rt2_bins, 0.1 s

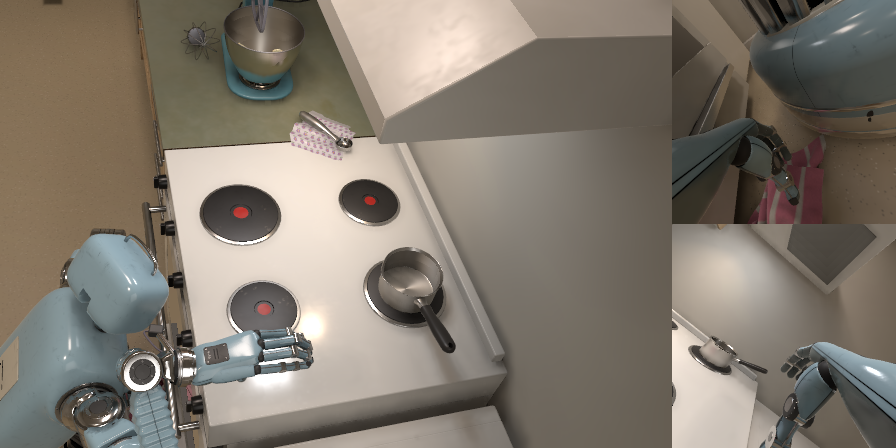R 519 -231 1058, 53 0 -85, 85 0 53, 108, tips 16 23 126, 25 155 127, 7 155 127, -11 156 122, -28 156 103. L 233 252 119, -9 31 -95, -25 91 32, 47, tips 16 -57 128, 25 -121 127, 7 -121 127, -11 -122 123, -28 -124 107. Camera 283 -840 2183, 29 60 -74, 95 -26 16

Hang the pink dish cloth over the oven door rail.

0 128 128 128 128 128 128 0 128 128 128 128 128 128 128 128 128 128 128 128 128 128 128 128 129 125 127 128 120 143 128 128 128 128 128 128 128 128 128 128 128 128 128 128 128
